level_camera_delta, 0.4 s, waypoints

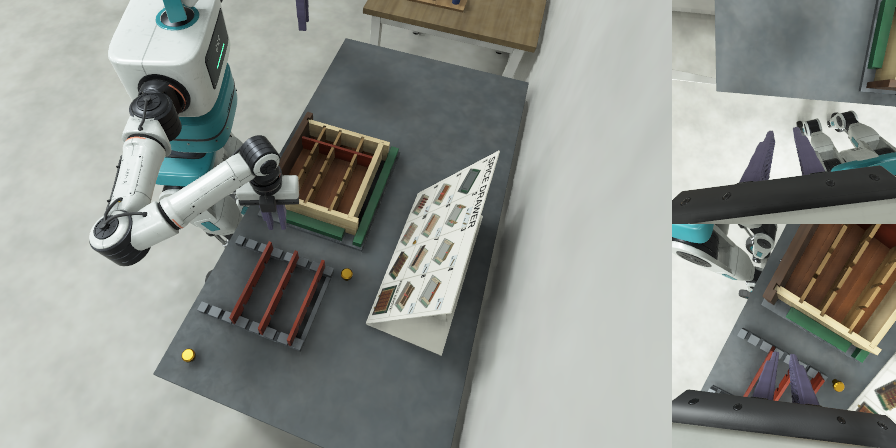R -143 893 525, 1 100 1, 100 -1 2, 20. L -100 825 1217, 0 100 0, -13 0 -99, 34. Base. Camera 1021, 0 86 51, 100 0 0

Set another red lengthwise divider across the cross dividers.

R451509421499538500500 L500500500500500500500 B500500500
